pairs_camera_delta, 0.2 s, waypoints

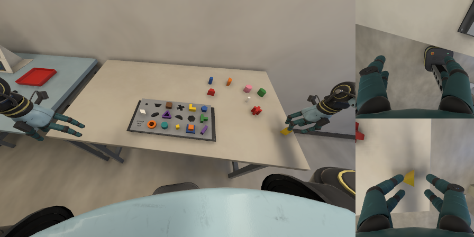R 568 38 569, 0 55 83, 98 18 -12, 43, tips 19 -30 131, 19 30 131, -19 29 131, -19 -29 131. L -436 50 442, 0 55 83, 99 -10 7, 112, tips 19 66 131, 19 -66 131, -19 -66 131, -19 66 131. Base. Camera 561, 0 -55 -83

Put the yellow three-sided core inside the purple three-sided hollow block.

R: position x=-1 y=+0 z=+2 rotation rx=+0.0 ry=+0.0 rz=-0.1 grip=-13 thumb thumb_x=+0 thumb_y=+11 thumb_z=+0 index index_x=+0 index_y=-12 index_z=+0 middle middle_x=+0 middle_y=-11 middle_z=+0 ring ring_x=+0 ring_y=+11 ring_z=+0 | L: position x=+0 y=+0 z=+0 rotation rx=+0.1 ry=+0.0 rz=+0.0 | base forward=+0 left=+0 turn_left=+0.0
